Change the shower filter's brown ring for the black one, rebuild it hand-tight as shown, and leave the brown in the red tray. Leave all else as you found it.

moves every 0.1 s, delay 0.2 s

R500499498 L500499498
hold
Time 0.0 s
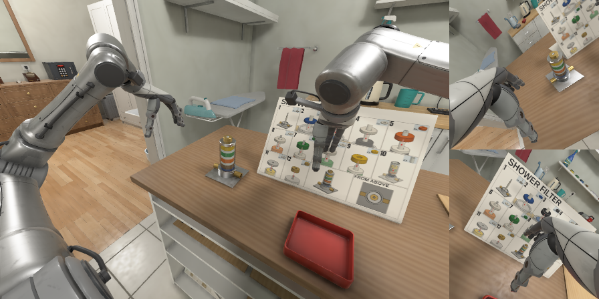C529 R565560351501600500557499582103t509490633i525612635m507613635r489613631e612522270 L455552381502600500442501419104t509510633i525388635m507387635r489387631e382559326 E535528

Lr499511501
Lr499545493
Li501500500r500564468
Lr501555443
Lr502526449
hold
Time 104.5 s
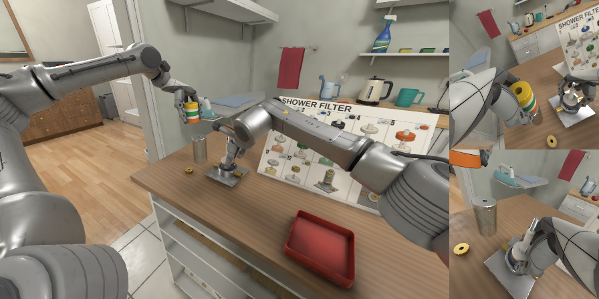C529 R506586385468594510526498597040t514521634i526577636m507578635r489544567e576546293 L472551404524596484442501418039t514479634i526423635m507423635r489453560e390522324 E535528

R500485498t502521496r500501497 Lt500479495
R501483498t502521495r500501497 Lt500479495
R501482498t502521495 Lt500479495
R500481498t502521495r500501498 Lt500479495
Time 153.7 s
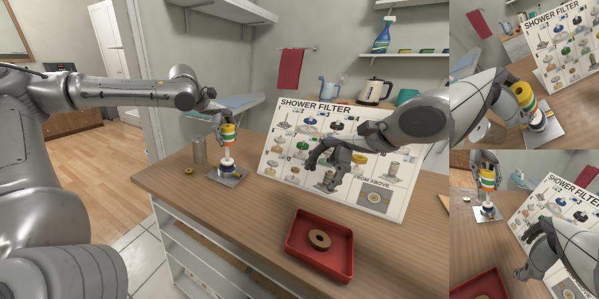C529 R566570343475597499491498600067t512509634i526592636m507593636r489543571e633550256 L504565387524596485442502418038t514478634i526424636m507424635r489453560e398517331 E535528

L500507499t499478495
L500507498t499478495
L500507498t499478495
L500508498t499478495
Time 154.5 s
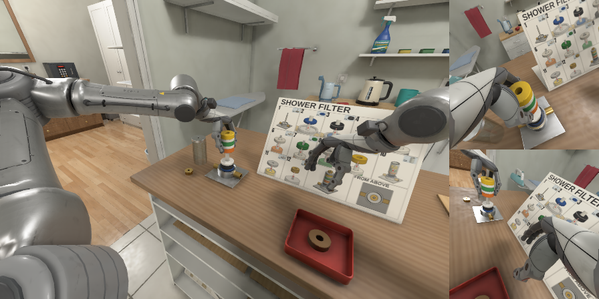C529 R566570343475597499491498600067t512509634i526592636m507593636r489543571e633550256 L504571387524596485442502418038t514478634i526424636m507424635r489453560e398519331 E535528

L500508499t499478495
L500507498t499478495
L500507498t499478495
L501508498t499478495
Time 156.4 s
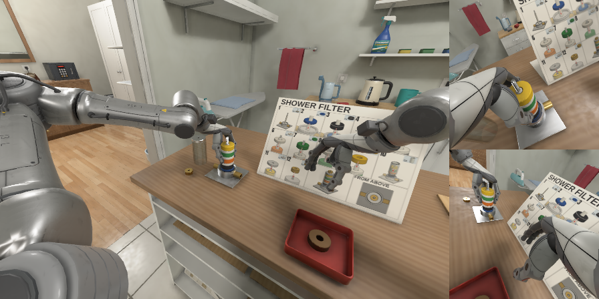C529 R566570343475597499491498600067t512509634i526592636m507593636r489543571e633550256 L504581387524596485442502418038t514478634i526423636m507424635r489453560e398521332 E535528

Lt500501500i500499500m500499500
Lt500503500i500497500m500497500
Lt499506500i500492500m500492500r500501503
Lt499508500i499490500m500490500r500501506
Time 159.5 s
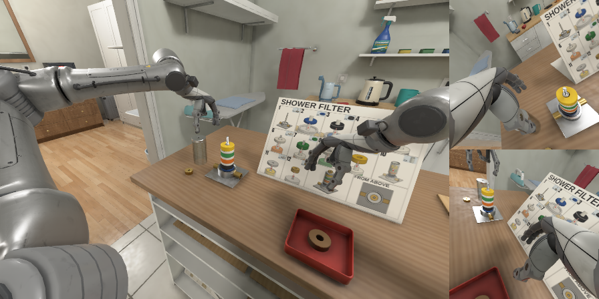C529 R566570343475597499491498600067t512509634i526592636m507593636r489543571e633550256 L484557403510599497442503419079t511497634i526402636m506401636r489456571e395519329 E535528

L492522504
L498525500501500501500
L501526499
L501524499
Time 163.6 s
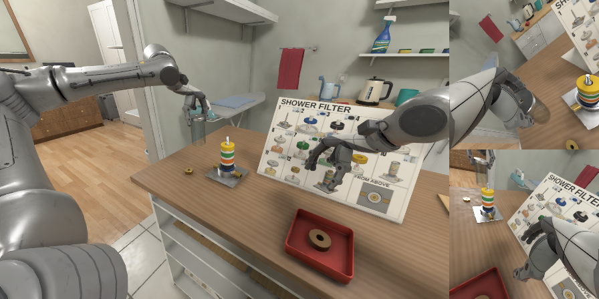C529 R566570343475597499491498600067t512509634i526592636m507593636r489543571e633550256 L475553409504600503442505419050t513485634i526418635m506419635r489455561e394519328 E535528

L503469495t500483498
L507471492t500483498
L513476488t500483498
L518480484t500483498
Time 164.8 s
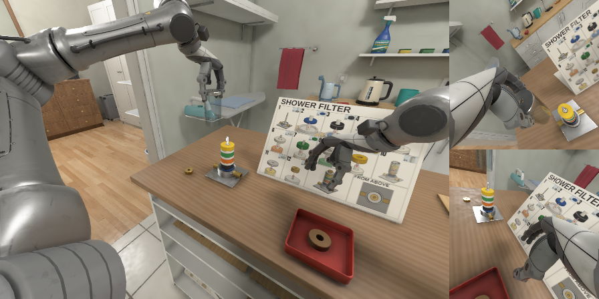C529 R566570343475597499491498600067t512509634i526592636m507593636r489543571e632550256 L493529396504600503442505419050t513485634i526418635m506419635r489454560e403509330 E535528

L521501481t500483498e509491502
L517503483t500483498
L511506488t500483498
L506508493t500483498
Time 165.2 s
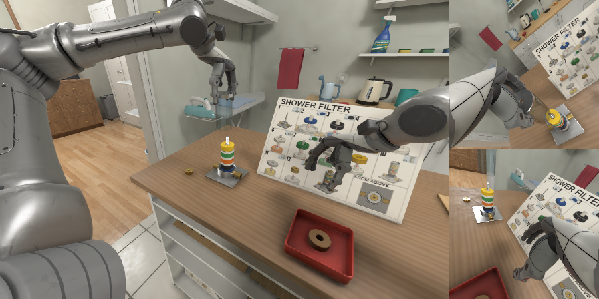C529 R565570343475597499491498600067t512509634i526592636m507593636r489543571e632550256 L502530388503600503442504419050t513485634i526418635m506419635r489454560e407506331 E535528

L502506497t500483498
Lt499483498
Lt499483498m500508499
Lt499483498
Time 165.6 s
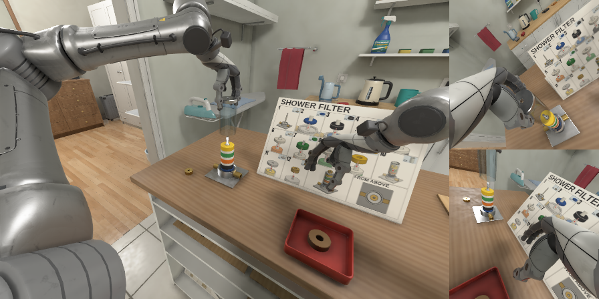C529 R565570343475597499491498600067t512509634i526592636m507593636r489543571e632550256 L504533386504600503442504419050t513485634i526418635m506419635r489454560e407506332 E535528

L500499498t499483498
L500501499t499483498m500508498
L500504499t499483498
L500507499t499483498
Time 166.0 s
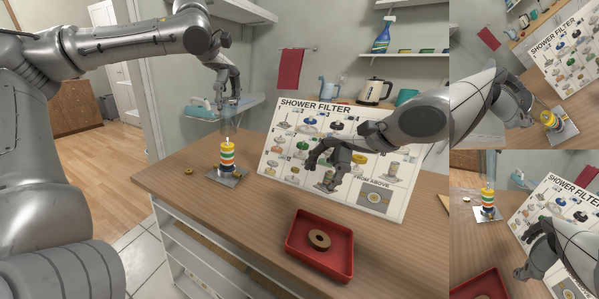C529 R565570343475597499491498600067t512509634i526592636m507593636r489543571e632550256 L504533386504600503442504419050t513485634i526418635m506419636r489454560e407506332 E535528

L500509499t499483498
L500510499t499483498
L499510499500500499500t499483498
L499510499t499483497
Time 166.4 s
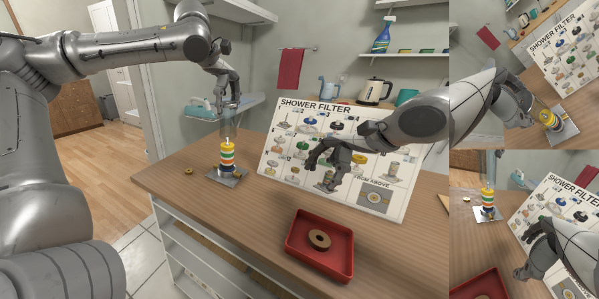C529 R565570343475597499491498600067t512509634i526592636m507593636r489543571e632550256 L504536386504600503442504419050t513485634i526418635m506419636r489454560e406507332 E535528

L499510499t499483497i500508499
L500507499t499483498
L500504499t499483498
Lt499483498i499508499
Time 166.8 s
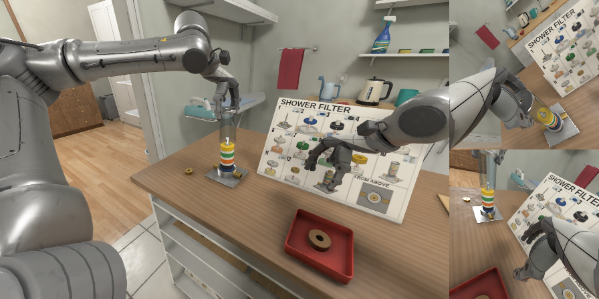C529 R565570343475597499491498600067t512509634i526592636m507593636r489543571e633550256 L504542387504600503442505419050t513485634i526418635m506419636r489454560e405509332 E535528

Lt499483498
Lt499483498
Lt499483498
Lt499483498
L501500498t499483498
L502501497501500501500t499483498
L502502497t499483498
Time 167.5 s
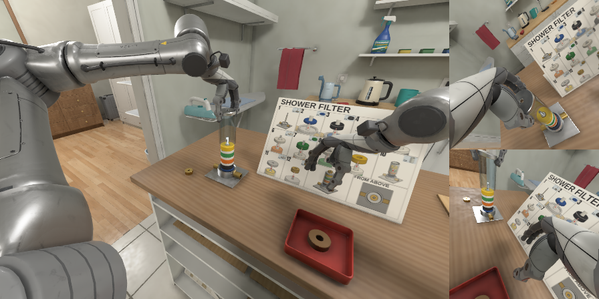C529 R565570343475597499491498600067t512509634i526592636m507593636r489543571e632550256 L504543387505600503442505419050t513485634i526418635m507419636r489454560e405509332 E535528

L501502497501500501500t499483498
L501504498t499483498
L500505498t499483498
L500505499t499483498
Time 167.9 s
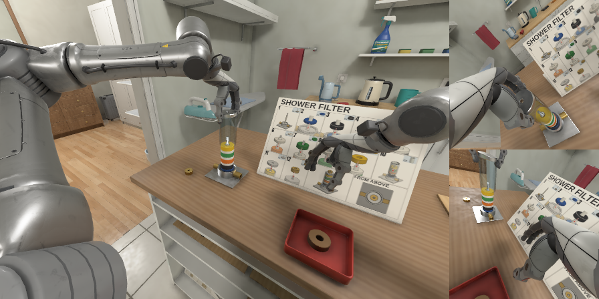C529 R565570343475597499491498600067t512509634i526592636m507593636r489543571e632550256 L504544386503600503442505419050t513485634i526418635m507419636r489454560e405509332 E535528

L500505499t499483498
L501505498t499483498
L501506498t499483498
L500505498t499483498
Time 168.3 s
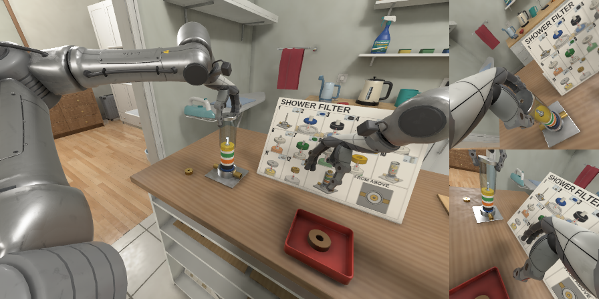C529 R565570343475597499491498600067t512509634i526592636m507593636r489543571e632550256 L504547387503600504442505419050t513485634i526418635m507419636r489454560e405510333 E535528

L500504498t499483498
L500502498t499483498
L500501498t499483497
L500500499t499483497
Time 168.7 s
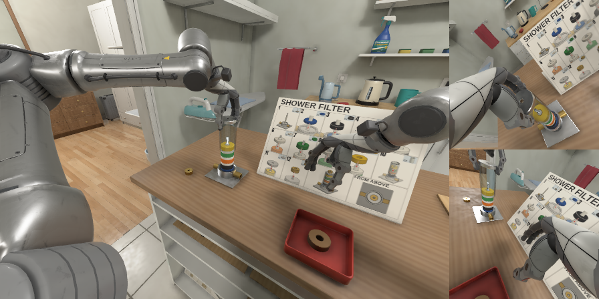C529 R565570343475597499491498600067t512509634i526592636m507593636r489543571e632550256 L504549386503600504442505419050t513485634i526418635m507419636r489454560e404511333 E535528

Lt499483497
Lt499483498
Lt499483498
Lt499483498
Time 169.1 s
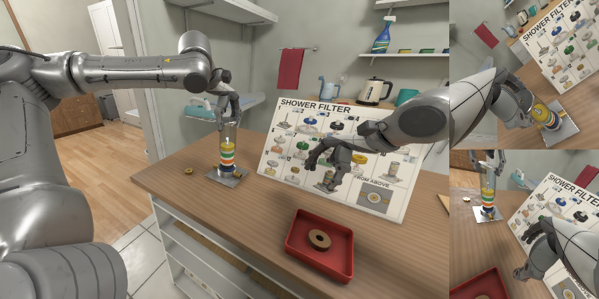C529 R565570343475597499491498600067t512509634i526592636m507593636r489543571e632550256 L504550387503600504442505419050t513485634i526418635m507419636r489454560e404511333 E535528

L500500498t499483498
L500502498t499483498
L500504498t499483498
L500505498t499483498
L500506498t499483498
L500507498t499483498
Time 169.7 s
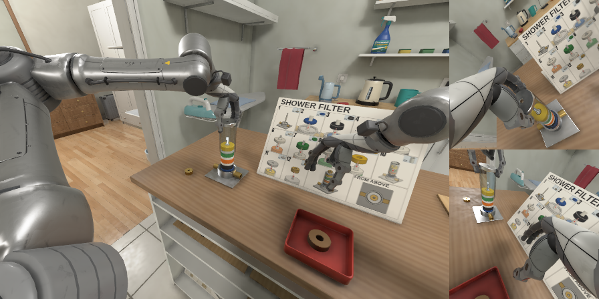C529 R565570343475597499491498600067t512509634i526592636m507593636r489543571e632550256 L504552386503600504442505419050t513485634i526418635m507419636r489454560e404512333 E535528

L500508498t499483497e502498501
L500507498t499483497
L500506498t499483497
L500508498t499483498
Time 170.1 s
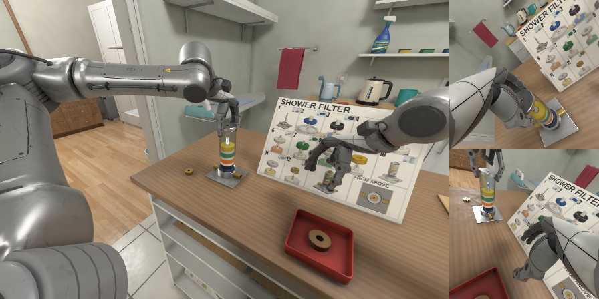C529 R565570343475597499491498600067t512509634i526592636m507593636r489543571e632550256 L504556386503600504442505419050t513485634i526418635m507419636r489454560e404513333 E535528

L500507499t499483498
L500506499t499483498
L500506499t499483498
L500506498t499483498
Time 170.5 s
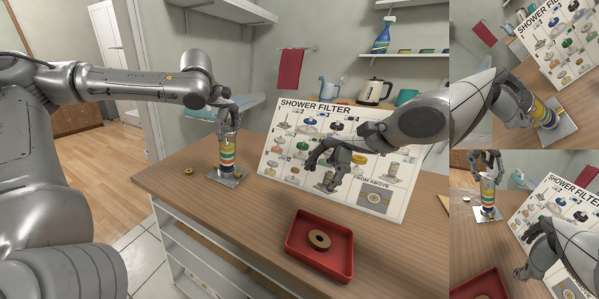C529 R565571343475597499491498600067t512509634i526592636m507593636r489543571e633550256 L504559386503600504442505419050t513485634i526418635m507419636r489454560e403513333 E535528

L500505498t499483498
L500503499t499483498
Lt499483497
Lt499483497
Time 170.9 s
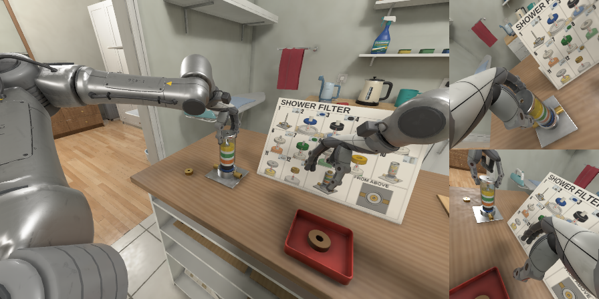C529 R565571343475597499491498600067t512509634i526592636m507593636r489543571e633550256 L504562386503600504442505419050t513485634i526418635m507419636r489454560e403514333 E535528

Lt499483497
Lt499483498
Lt499483498m500508497
L500499498t499483498
L500500498t499483498
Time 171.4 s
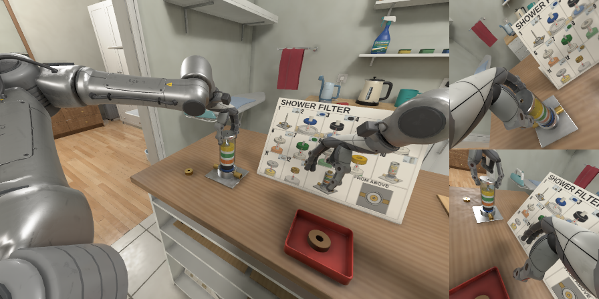C529 R565571343475597499491498600067t512509634i526592636m507593636r489543571e632550256 L504562387503600504442505419050t513485634i526418635m507419636r489454560e403514334 E535528

L500501498t499483498
L500502499t499483498m500508498
L500503499t499483498
L500504498t499483498
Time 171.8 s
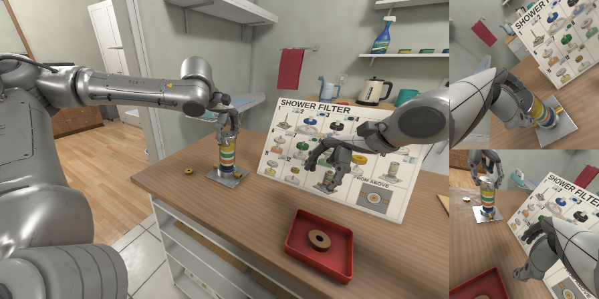C529 R565571343475597499491498600067t512509634i526592636m507593636r489543571e632550256 L504563386503600504442505419050t513485634i526418635m507419635r489454560e403514334 E535528

L500504498t499483498
L501504498t499483498
L501503499t499483498
L501503499t499483497
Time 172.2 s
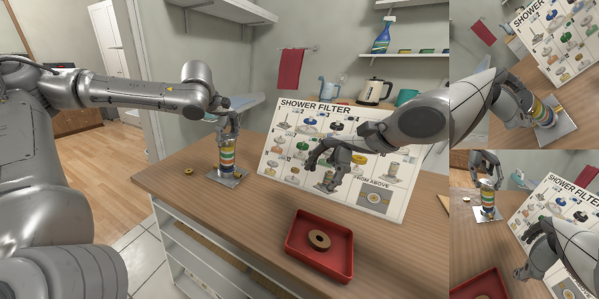C529 R565571343475597499491498600067t512509634i526592636m507593636r489543571e632550256 L504565386503600504442505419050t513485634i526418635m507419635r489454560e403515334 E535528

L500503499t499483497
L500503498t499483497
L500503498t499483498
L500503498t499483498
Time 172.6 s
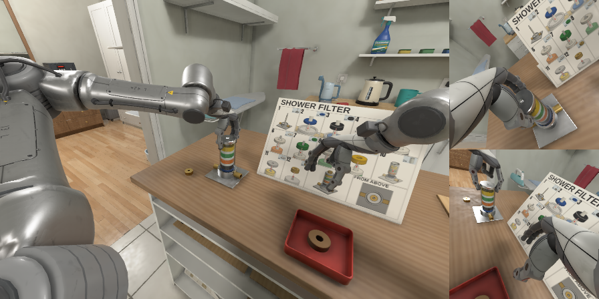C529 R565571343475597499491498600067t512509634i526592636m507593636r489543571e632550256 L504567387503600504442505419050t513485634i526418635m507419635r489454560e403515334 E535528

L500502498t499483498
Lt499483498
Lt499483498
Lt499483498
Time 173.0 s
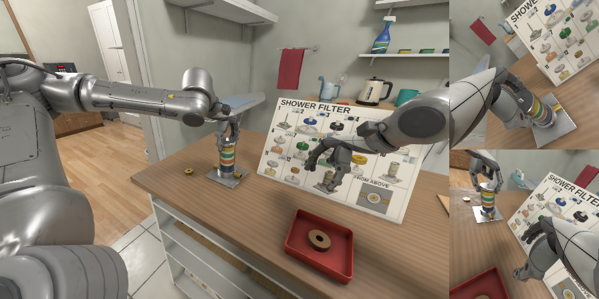C529 R565571343475597499491498600067t512509634i526592636m507593636r489543571e632550256 L504569386503600504442505419050t513485634i526418635m507419635r489454560e403516334 E535528

Lt499483498
Lt500483498
Lt500483498
L500499499t500483498
L500500499t500483498
Lt500483498
L501500498t500483498i498508499
Lt500483498
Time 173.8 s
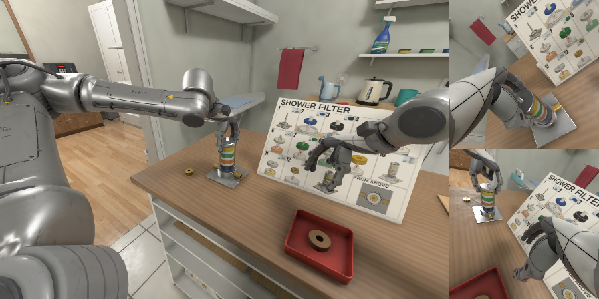C529 R565571343475597499491498600067t512509634i526592636m507593636r489543571e632550256 L504569387503600504442505419050t513485634i526418635m507419635r489454560e403516334 E535528

L500499498t500483498
Lt500483498i499508499
Lt500483498
Lt500487498i499506499m500506498
Lt500496500i500502500m500502500
Lt500501500i500499500m500499500
hold
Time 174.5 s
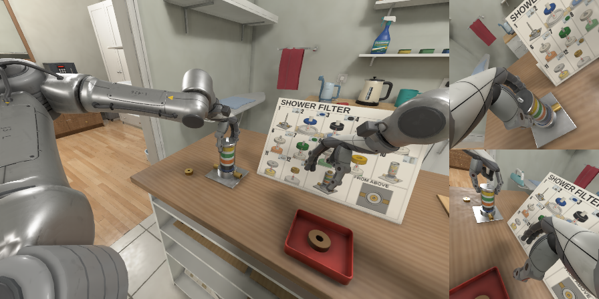C529 R565571343475597499491498600067t512509634i526592636m507593636r489543571e633550256 L504569386503600504442505419050t513485634i526418636m507419635r489454560e403516334 E535528

Lt500501500i500499500m500499500
Li500499500m500499500
Lt500503500i500497500m500497500
Lt499505500i500492500m500491500r500501503
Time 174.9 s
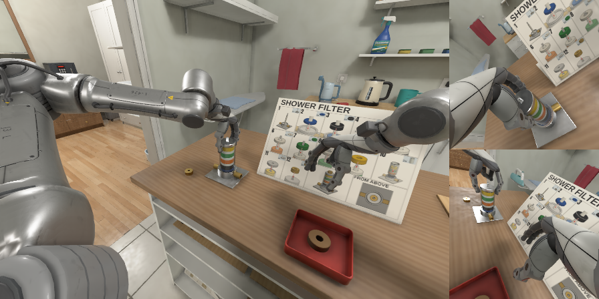C529 R565571343475597499491498600067t512509634i526592636m507593636r489543571e632550256 L504569386503600504442505419054t512487634i526416636m507417635r489454560e403516334 E535528

Lt499508500i500490500m500489500r500501506
Lt499507500i500490500m500490500r500501506
Lt499504500r500501506
Lt500501500r500501505
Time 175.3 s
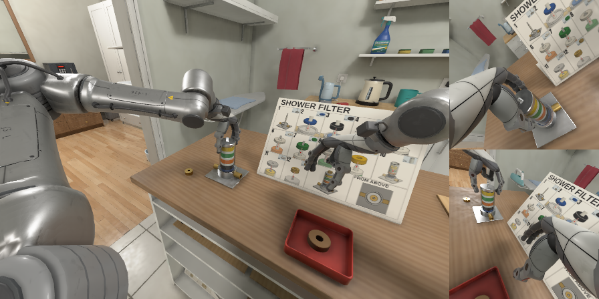C529 R565571343475597499491498600067t512509634i526592636m507593636r489543571e632550256 L504569386503600504442505419069t511493634i526407636m507407635r489455564e403516334 E535528

Lr500501505
Lt500499500r500501503
hold
hold
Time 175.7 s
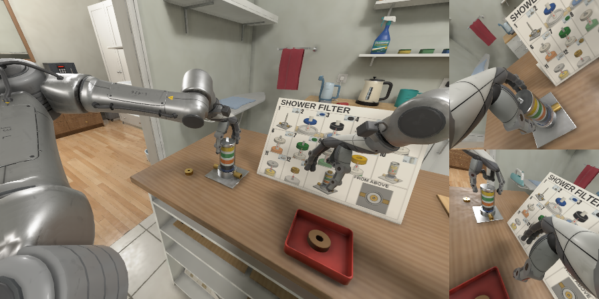C529 R565571343475597499491498600067t512509634i526592636m507593636r489543571e632550256 L504569386503600504442505419076t511495634i526403636m507404635r489456570e403516334 E535528

L500492499
L500483499
L501472499
L498467499
L485473502
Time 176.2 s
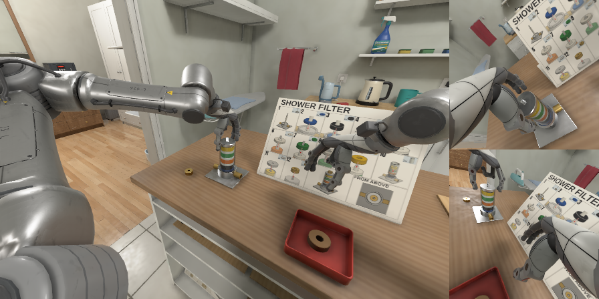C529 R565571343475597499491498600067t512509634i526592636m507593636r489543571e632550256 L504567387503600504442505419075t511495634i526403636m507404635r489457571e403516334 E535528

L470483505499500501500
L459491508
L456498508499500500500
L457509504499500500500
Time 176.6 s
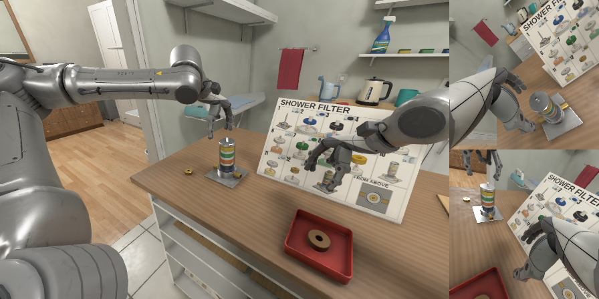C529 R565571343475597499491498600067t512509634i526592636m507593636r489543571e632550256 L496556388503600503442504419075t511495634i526403636m507404635r489457571e399516331 E535528

L460518500
L465525497
L468530495
L470534495e482520483
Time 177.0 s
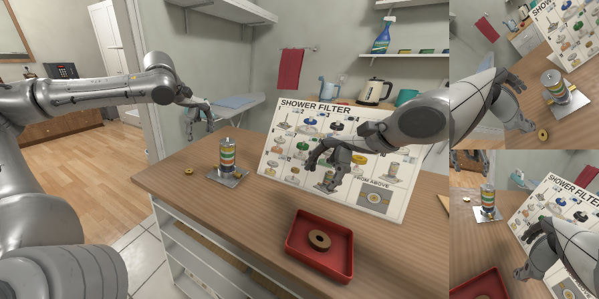C529 R566571343475597499491498600067t512509634i526592636m507593636r489543571e633551256 L479561390504600502442504419075t511495634i526403636m507404635r489457571e388524323 E535528

L473537495
L484540497
L494544498
L500540499
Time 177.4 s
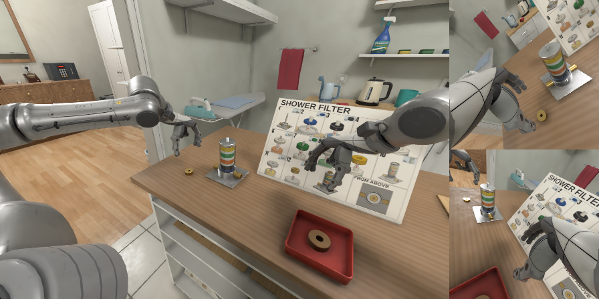C529 R566571343475597499491498600067t512509634i526592636m507593636r489543571e633551256 L467576389503600502442504419075t511495634i526403636m507404635r489457571e380532315 E535528

L501534498
L500525498
L500517498
L500512498
